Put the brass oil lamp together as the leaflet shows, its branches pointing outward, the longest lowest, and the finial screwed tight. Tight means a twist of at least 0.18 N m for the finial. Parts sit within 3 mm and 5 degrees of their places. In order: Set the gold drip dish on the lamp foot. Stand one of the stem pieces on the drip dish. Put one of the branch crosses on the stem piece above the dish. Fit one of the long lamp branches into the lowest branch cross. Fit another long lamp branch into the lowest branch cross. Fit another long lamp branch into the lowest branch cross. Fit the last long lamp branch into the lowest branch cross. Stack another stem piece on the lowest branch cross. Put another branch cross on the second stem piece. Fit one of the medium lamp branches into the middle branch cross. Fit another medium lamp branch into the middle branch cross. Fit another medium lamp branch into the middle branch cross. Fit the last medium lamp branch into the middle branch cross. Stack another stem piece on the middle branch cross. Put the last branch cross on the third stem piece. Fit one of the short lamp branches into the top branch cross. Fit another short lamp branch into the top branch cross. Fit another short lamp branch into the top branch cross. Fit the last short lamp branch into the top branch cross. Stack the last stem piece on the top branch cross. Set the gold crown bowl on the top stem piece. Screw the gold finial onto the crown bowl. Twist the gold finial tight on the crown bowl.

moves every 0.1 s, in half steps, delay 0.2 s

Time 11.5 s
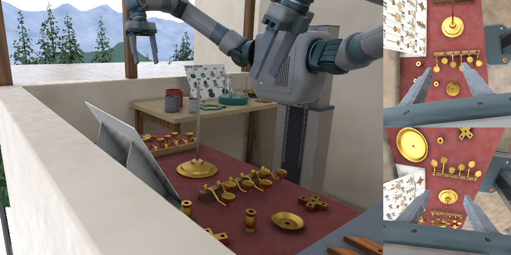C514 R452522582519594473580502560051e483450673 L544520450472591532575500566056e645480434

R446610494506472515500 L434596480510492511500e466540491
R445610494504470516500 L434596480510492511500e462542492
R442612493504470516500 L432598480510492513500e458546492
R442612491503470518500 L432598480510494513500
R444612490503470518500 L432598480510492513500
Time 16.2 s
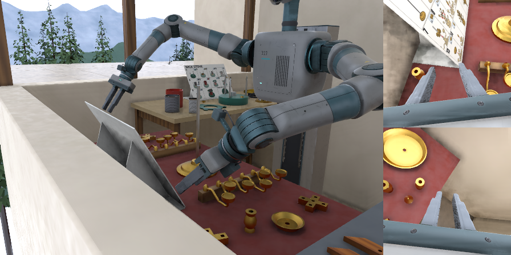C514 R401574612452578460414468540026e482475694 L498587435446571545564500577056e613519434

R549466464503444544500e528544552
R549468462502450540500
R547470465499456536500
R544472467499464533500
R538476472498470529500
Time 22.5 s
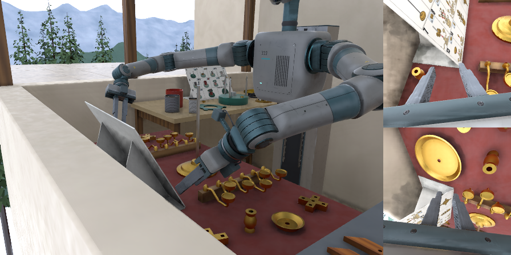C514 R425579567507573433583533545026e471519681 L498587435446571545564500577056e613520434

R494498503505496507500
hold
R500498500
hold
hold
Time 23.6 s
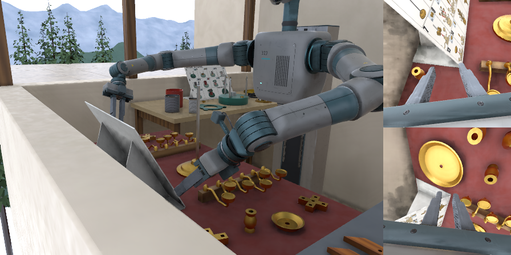C514 R422582568507581442573535558026e468518675 L497590434446571545564500577056e611522435

R488528512522468515500 L502506500
R486528512522470515500
R484530513523470517500
R483530511523470517500
R483530511523470519500e486494449
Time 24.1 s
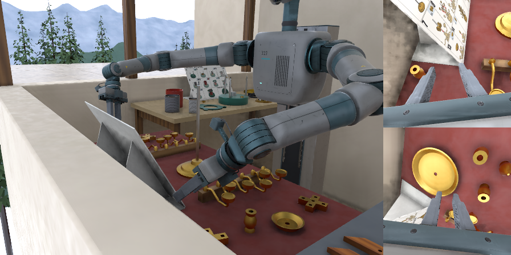C514 R419588571510590457555531577026e465518667 L497592434446571545564500577056e611523435

R484528513523470521500e489492457
R483528511521472521500e490494459
R482530513519472521500
R481532511517474520500
R485534508513478516500
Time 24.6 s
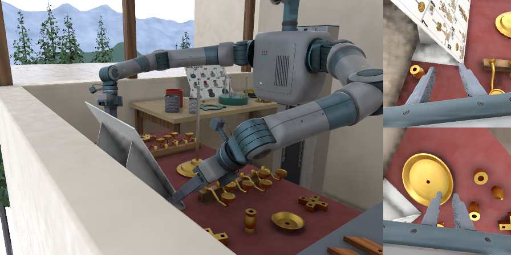C514 R414595573504597475531523592026e463516658 L497592434446571545564500577056e611523435

R491536505510486513500
R496526503505492507500
hold
hold
hold
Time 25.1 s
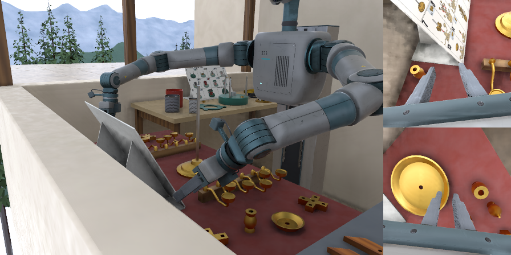C514 R411603574497598483516517597026e462518654 L497592434446571545564500577056e611523435

hold
hold
hold
L502500500
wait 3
R501520496 L489494494502490500500
R501540492 L474492486502480500500
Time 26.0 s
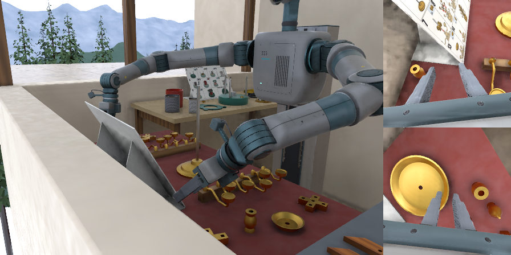C514 R411603574497598483516517597026e462518654 L497592434446571545564500577056e611523435

R500550490 L458490476500470500500e478488503
R499540492 L447490472500464502500e474484504
R501522496 L443486468500460502500e475482506
R502508500500500500474 L442488466500458500500
L444488464498458500500
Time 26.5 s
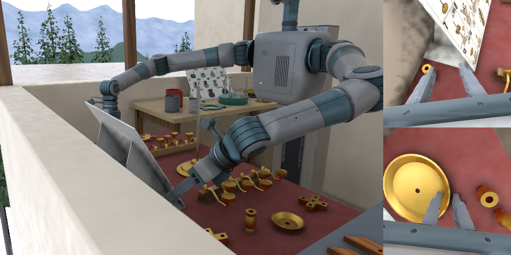C514 R411611572497599483516517597026e462522651 L489591429438570535548499588056e608521435

L446492466498460500500
L455502472500468502500
L469514480500476502500
L484514488500486500500
R502500502502502500500
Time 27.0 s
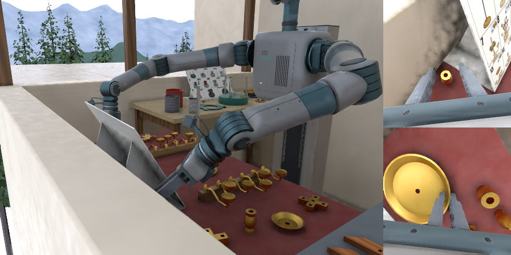C514 R411611572497598482516519597013e462522651 L476591421430570514519499598056e601517437

R502500500492502501500 L500500500
R502498500480502503500
R502496500470500505500
R502494500465500507500
R502492500462500506500
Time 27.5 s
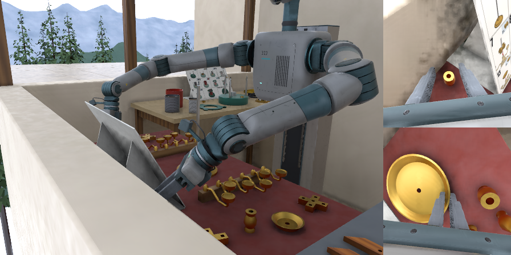C514 R411611572495596473516527595011e463523655 L475592420430571512516499599056e600517438

R502488500462502506500
R502484500464502505500
R500474498467500507500
R500454500479500505500
R502430500488500504500
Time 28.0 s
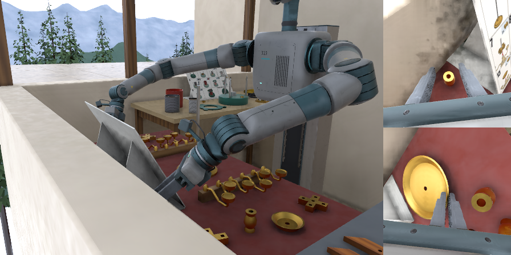C514 R411609571491582444514557581008e469529673 L475592421430571512516499599056e600517438

R509398495494496501500
R521378493496492501500
R535370489498484500500e498450514
R546370485498478500500e497454509
R558374481496474501500e494458501
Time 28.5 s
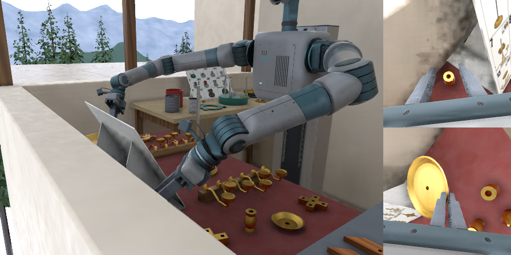C514 R414589570493580441509560580007e470521678 L475592421430571512516499599056e600517438

R565378478496470499500e496464499
R573382475496470501500
R577384472498470500500
R582388467498470500500
R584392465498470498500
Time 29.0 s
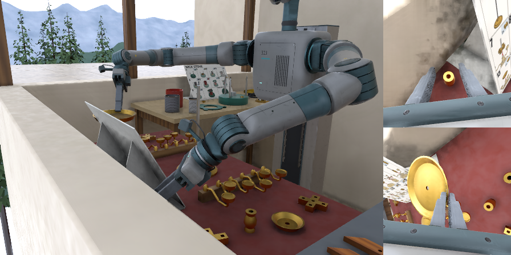C514 R428562566506580441491560580007e469512679 L475592421430571512516499599056e600517438

R587396462496472499500
R589398460496474499500e487466468 Le492506503
R593402458496474499500e486464464
R595406457498476498500
R596410455498476498500
